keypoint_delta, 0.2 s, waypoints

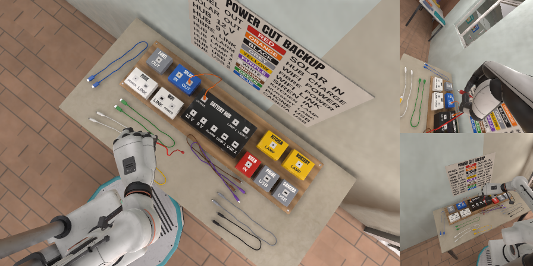R -172 834 90, 14 92 37, -37 -30 88, 0, tips 25 52 155, 26 78 157, 9 64 89, -14 61 79, -31 59 72. Base. Camera 1277, 0 99 15, 100 0 0

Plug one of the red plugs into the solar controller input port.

R502519508486503501486502500t501511495i502491494m500500500r500500500l501500500
